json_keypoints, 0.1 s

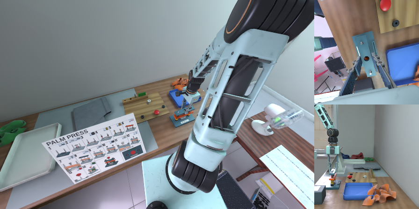R 388 -171 132, 0 0 -100, 98 19 0, 36. Base. Camera -6 119 736, 62 -13 -78, -21 -98 0
{"arm": {"points": [388.4, -170.7, 252.4, 360.6, -176.3, 132.5, 415.2, -165.7, 132.3]}, "base": [0.0, 0.0, 0.000]}

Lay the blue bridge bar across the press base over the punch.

{"arm": {"points": [388.4, -170.7, 251.4, 378.1, -172.9, 131.4, 397.7, -169.1, 131.4]}}
